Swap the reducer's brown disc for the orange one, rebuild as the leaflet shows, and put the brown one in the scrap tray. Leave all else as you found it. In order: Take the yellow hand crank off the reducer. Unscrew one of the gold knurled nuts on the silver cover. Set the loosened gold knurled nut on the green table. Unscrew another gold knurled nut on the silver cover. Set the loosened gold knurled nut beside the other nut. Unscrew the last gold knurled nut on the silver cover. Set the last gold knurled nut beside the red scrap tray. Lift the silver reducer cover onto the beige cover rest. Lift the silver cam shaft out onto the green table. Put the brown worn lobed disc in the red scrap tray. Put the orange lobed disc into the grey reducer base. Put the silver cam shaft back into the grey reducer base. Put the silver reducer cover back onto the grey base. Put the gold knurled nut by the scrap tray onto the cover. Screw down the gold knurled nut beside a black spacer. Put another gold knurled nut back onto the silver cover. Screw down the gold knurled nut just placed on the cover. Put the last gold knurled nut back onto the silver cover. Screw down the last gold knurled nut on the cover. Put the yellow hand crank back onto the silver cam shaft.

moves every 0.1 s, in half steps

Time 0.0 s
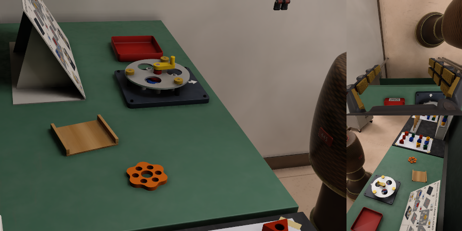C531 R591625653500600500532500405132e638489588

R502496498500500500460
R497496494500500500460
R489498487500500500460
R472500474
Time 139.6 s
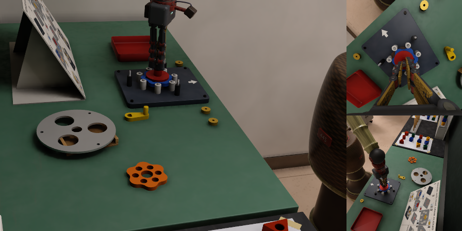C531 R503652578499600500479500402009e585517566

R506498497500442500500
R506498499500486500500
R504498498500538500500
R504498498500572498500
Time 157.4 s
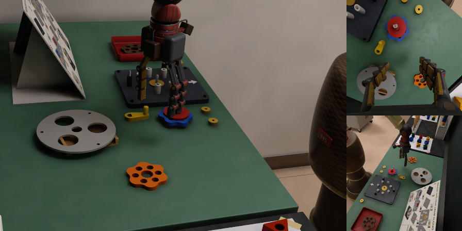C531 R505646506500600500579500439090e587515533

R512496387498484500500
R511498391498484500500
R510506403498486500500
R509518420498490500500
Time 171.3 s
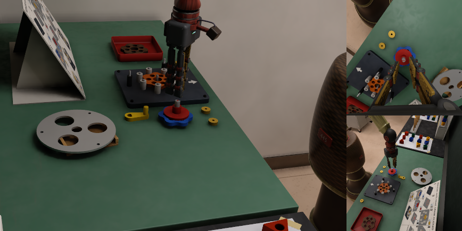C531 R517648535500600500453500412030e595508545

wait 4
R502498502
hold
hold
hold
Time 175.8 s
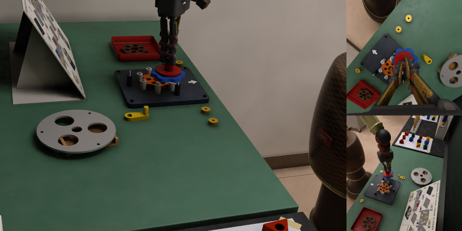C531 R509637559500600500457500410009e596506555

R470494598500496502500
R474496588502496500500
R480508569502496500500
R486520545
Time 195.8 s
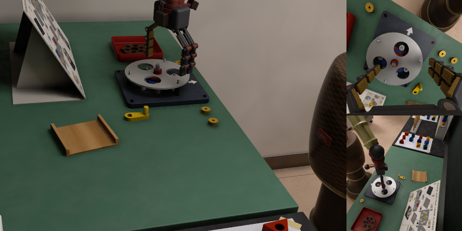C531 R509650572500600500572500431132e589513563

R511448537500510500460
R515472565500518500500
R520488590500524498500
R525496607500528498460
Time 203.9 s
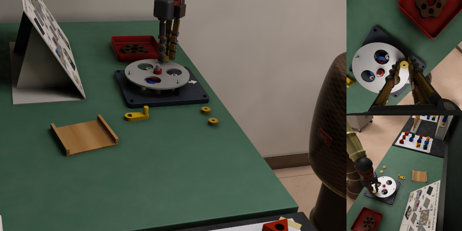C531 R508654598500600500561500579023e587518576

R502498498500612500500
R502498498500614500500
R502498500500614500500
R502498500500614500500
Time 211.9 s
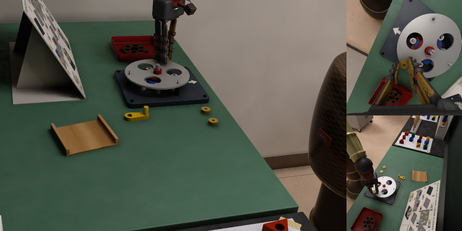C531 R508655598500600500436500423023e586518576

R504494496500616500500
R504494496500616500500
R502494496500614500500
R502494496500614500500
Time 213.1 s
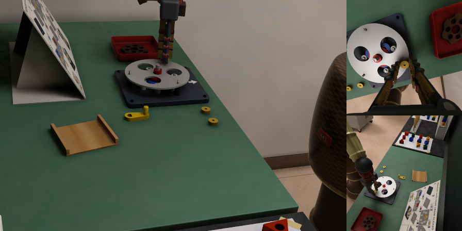C531 R508654597500600500497500600028e587518576

R502498500500460500500
R502498500500412500500
R502496500500390500500
R504496498500386500500
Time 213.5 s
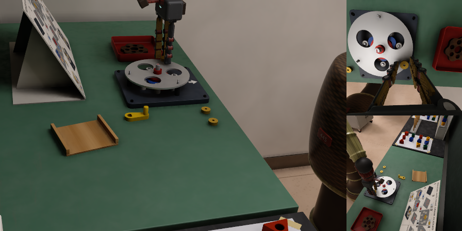C531 R508655598500600500453500588034e586518576

R504496498500386500500
R504496498500386500500
R502496498500386500500
R502496498500386500500
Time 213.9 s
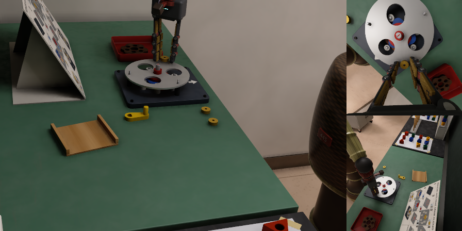C531 R508655598500600500403500525034e586518576

R502496498500386500500
R502496500500386500500
R502496500500386500500
R502496500500386500500
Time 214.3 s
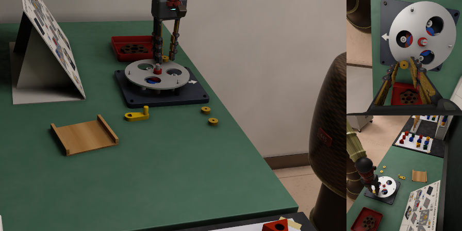C531 R508655598500600500416500446034e586518576

R502496498500386500500
R504496498500386500500
R504496498500386500500
R502496498500386500500
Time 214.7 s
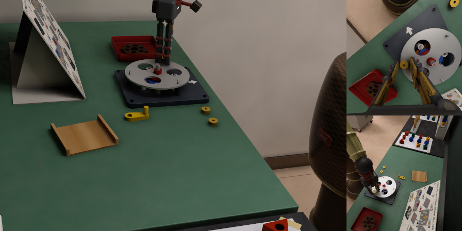C531 R508655598500600500482500402034e587518576

R502496498500386500500
R502496498500386500500
R502496500500386500500
R502496500500386500500
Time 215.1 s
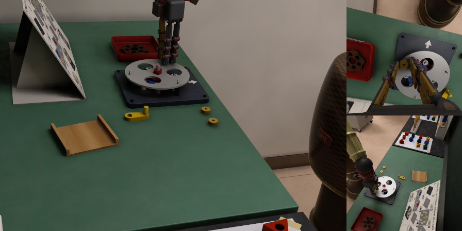C531 R508655597500600500552500414034e586518576

R502496498500386500500
R502496498500386500500
R502496498500386500500
R504496498500386500500
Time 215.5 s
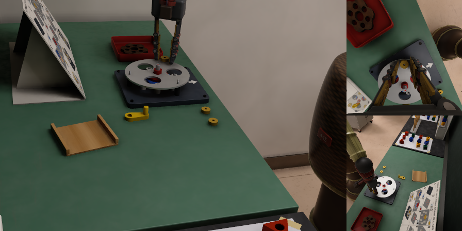C531 R508655598501600500599499490034e586518576

R504496498500386502500
R502496498500386502481
R502496500500386500500
R502496500500394500500
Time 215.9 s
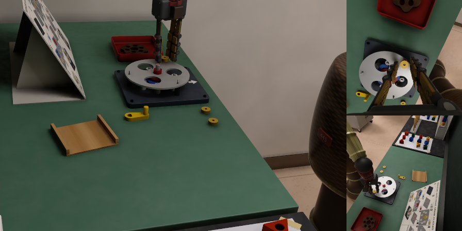C531 R508654597500600500581500558034e586518576

R502496498500432500500
hold
hold
hold
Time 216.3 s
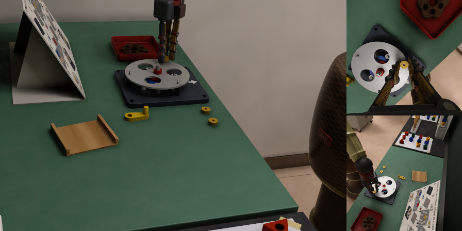C531 R508655598500600500552500585025e586518576

R502496498
hold
hold
R502496498500544500500
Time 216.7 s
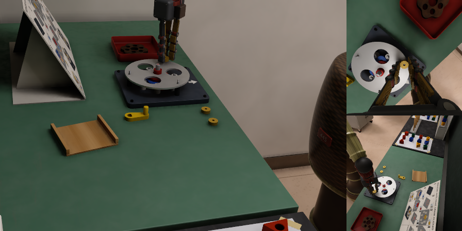C531 R508655598500600500552500585023e586518576

R502496498500590500500
R502496498500612502500
R502496498500614502500
R502496498500614500500
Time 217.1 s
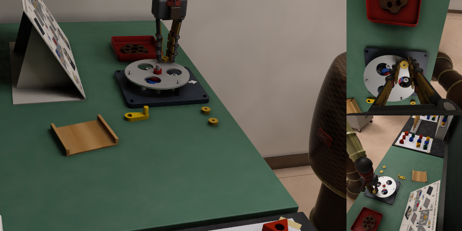C531 R508655598500600500595500530023e587518576

R502496498500614500500
R502496498500614500500
R502496498500614500500
R502496498500614500500
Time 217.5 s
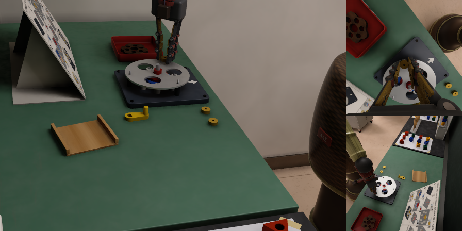C531 R508655598500600500587500451023e586518576

R502496498500614500500
R502496498500614500500
R502496498500614502500
R502496498500614502500
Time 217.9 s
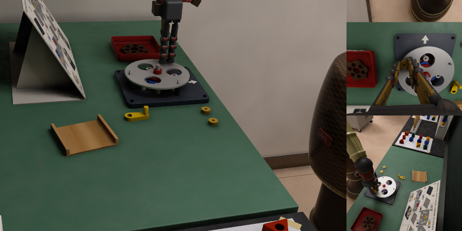C531 R508655598500600500523500403023e586518576

R502496498500614500500
R502496498500614500500
R502496498500614500500
R502496498500616502500
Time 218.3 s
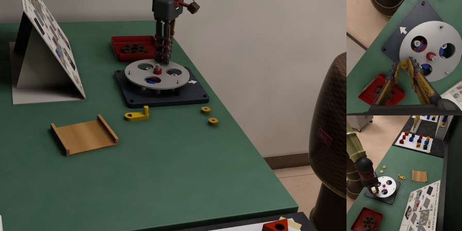C531 R508655598501600500444500417023e586518576

R502496498500614502500
R502496498500614500500
R502496498500614500500
R502496498500614500500
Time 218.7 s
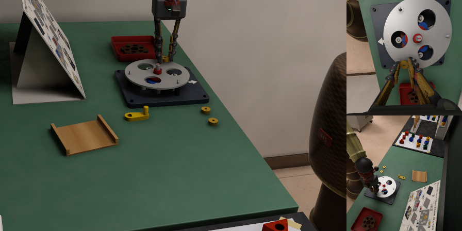C531 R508655598500600500401500485023e586518576

R502496498500614500500
R502496498500614500500
R502496498502614500500
R502496498502614500500
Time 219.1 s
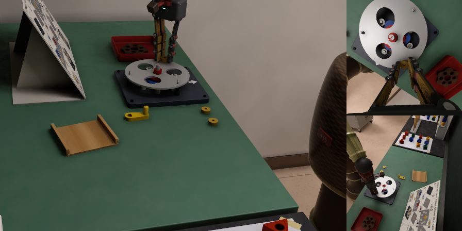C531 R508655598500600500421500562023e586518576

R502494498500614502515
R502494498500614502511
R502494498500608500500
R504496498500570500500
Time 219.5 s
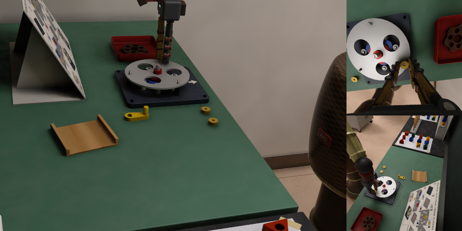C531 R508654598500600500490500600029e586518576

R504498498500520500500
R504498500500458500500
R502496500500412500500
R502496498500390500500
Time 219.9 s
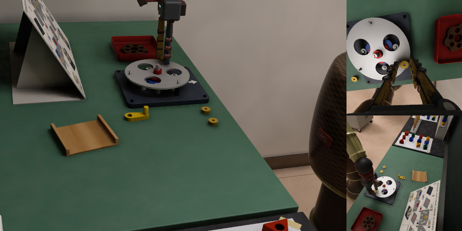C531 R508655598500600500472501596034e586518576

R502496498500386502500
R502496498500386502500
R504496500500386500500
R502496498500386500500
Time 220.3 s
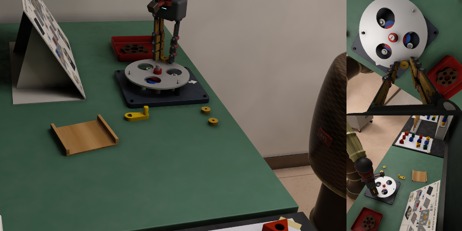C531 R508655598500600500415500553034e587518576

R502498498500386500500
R502496498500386500500
R504496500500386500500
R502496500500386500500
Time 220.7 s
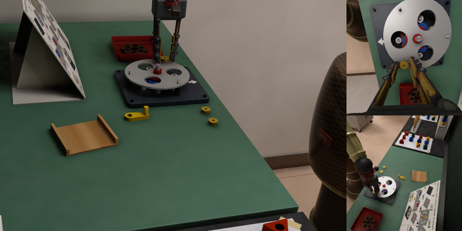C531 R508655598500600500407500464034e586518576

R502496498500386500500
R502496498500386500500
R502496498500386500500
R504496498500386500500
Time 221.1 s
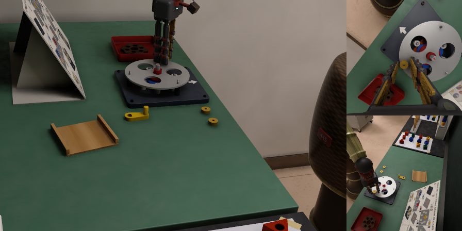C531 R508655598501600500463500407034e586518576

R502496498500386500500
R502496500500386502500
R502496500500386502500
R504496498500386500500
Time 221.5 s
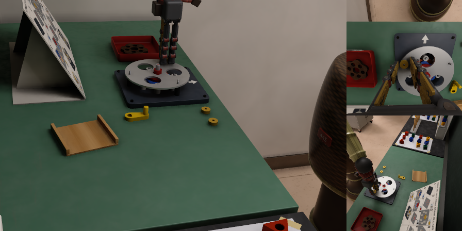C531 R508655598500600500543500410034e586518576

R502496498502386500500
R502498498502386500500
R502496498500386500500
R502496498500386500500
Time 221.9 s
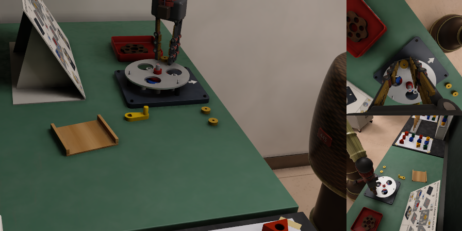C531 R508655597500600500595500470034e586518576

R502496500500386500500
R504496498500386500500
R502496498500386500481
R502496498500386500500
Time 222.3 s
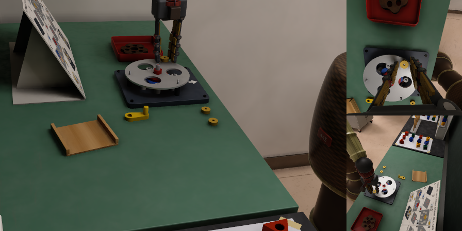C531 R508655597500600500587500549034e586518576

R502496500500394500500
R502496500500432500500
hold
R502496498500496502500
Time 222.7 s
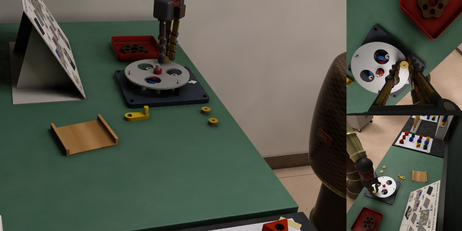C531 R508655598500600500552500585024e586518576

hold
hold
hold
R502496498500546500500
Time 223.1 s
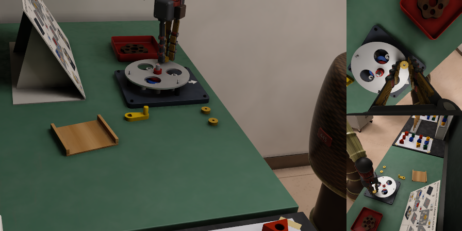C531 R508655598500600500552500586023e586518576

R502496498500592500500
R502496498500612500500
R502496498500614500500
R502496498500614500500
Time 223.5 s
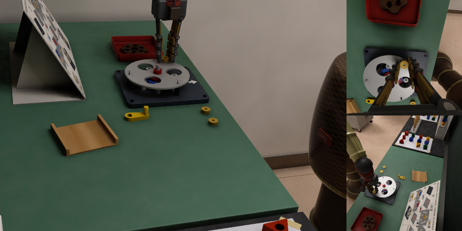C531 R508655598500600500595500530023e586518576

R502496498500614502500
R502496498500614502500
R502496498500614500500
R502496498500614502500
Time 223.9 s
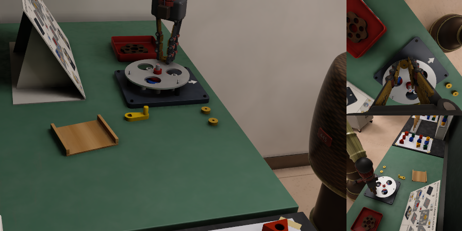C531 R508655598501600500587500450023e586518576

R502496498500614502500
R502496498500614500500
R502496498500614500500
R502496498500614502500
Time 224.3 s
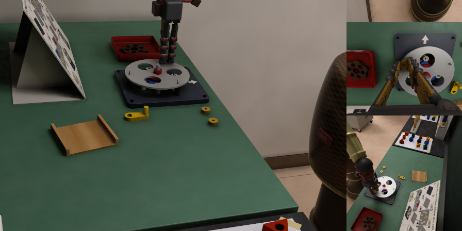C531 R508655598501600500523500403023e586519576

R502496498500614502500
R502496498500614500500
R502496498500614500500
R502496498500614500500
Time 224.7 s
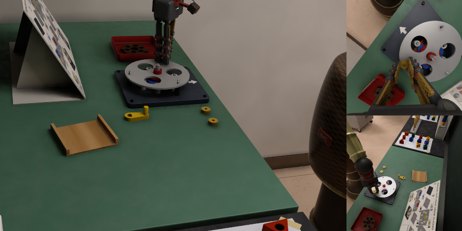C531 R508655598500600500444500417023e586518576

R502494498500614500500
R502494498500614500500
R502494498500614500500
R502494498502614500500
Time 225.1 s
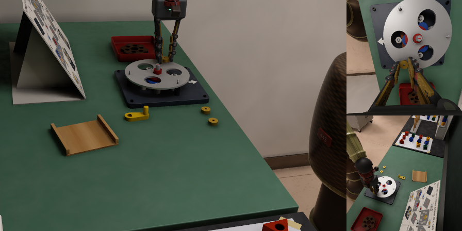C531 R508655598500600499401500484023e586518576

R502494498502614500500
R502494498500614500500
R502494498500614502500
R502494498500614502500
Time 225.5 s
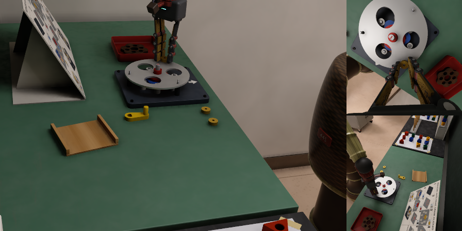C531 R508655598500600500415500553023e586518576

R502494498500616502514
R502494498500616500511
R502494498500606500500
R502496498500568502500
